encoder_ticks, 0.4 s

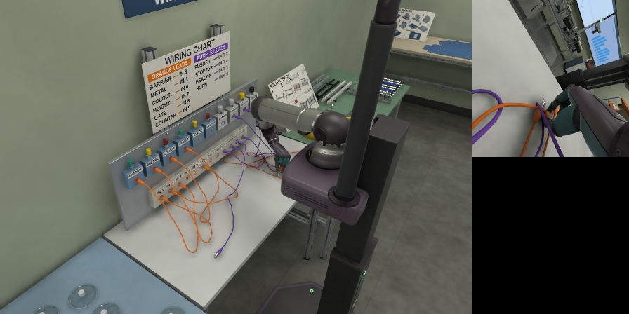R joints 19 101 -46 48 -140 -91 -61, 380 -286 20, -8 40 -91, -100 -1 8, 1, tips 15 36 124, 16 59 126, 6 44 68, -10 40 60, -21 39 55. Torso joints 931. Base. Camera -252 930 1055, 49 -66 -58, -81 -59 0
2263,3199,1522,2596,452,1017,1350,1,15,36,124,16,59,126,6,44,68,-10,40,60,-21,39,55,931,0,0,2048

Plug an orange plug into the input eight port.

2235,3162,1523,2664,455,1025,1338,0,18,62,113,21,33,114,6,44,64,-10,41,57,-21,40,52,931,0,0,2048
